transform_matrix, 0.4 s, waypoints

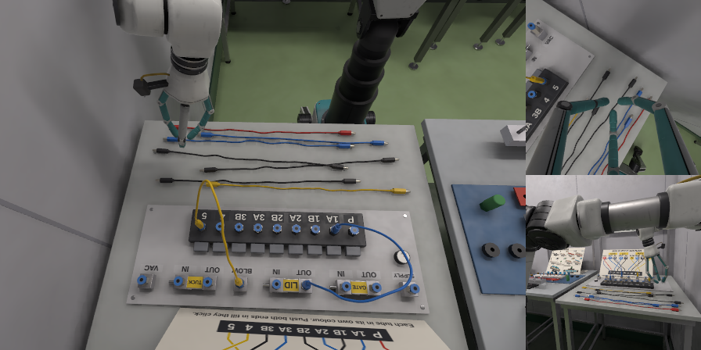R 402 -557 115, 9 -30 -95, -100 -1 -9, 19, tips 0 -16 200, 14 8 200, -14 8 199. Base. Camera 762 -381 654, -43 0 -90, 3 100 -1
matrix: -0.020 -0.996 0.090 0.402 -0.955 -0.008 -0.297 -0.557 0.296 -0.092 -0.951 0.115; gripper: 0.019; thumb: 0.000 -0.016 0.200; index: 0.014 0.008 0.200; middle: -0.014 0.008 0.199
base: 0.000 0.000 0.000

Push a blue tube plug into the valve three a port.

matrix: 0.174 -0.985 -0.021 0.362 -0.856 -0.141 -0.498 -0.564 0.487 0.105 -0.867 0.095; gripper: 0.017; thumb: 0.000 -0.015 0.200; index: 0.013 0.007 0.200; middle: -0.013 0.008 0.199
